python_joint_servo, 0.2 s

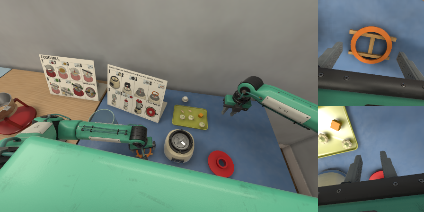R joints 65 52 -80 102 -107 83 -128, 564 -289 981, 0 0 -100, -4 -100 0, 36. L joints 35 43 -85 125 38 -86 101, 314 144 843, 0 0 -100, -32 95 0, 110. Torso joints 788. Base. Head 12 54. Camera 126 14 1568, 57 12 -82, 20 -98 0
right.servo_j([1.130, 0.914, -1.394, 1.781, -1.868, 1.454, -2.237])
right.gripper.move(0.036)
left.servo_j([0.609, 0.747, -1.488, 2.173, 0.660, -1.493, 1.762])
left.gripper.move(0.110)
torso.move(0.788)
base.move(0.000, 0.000, 0.000)
head.move(0.201, 0.951)

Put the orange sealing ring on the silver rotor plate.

left.servo_j([0.602, 0.746, -1.491, 2.161, 0.652, -1.481, 1.758])
head.move(0.204, 0.950)
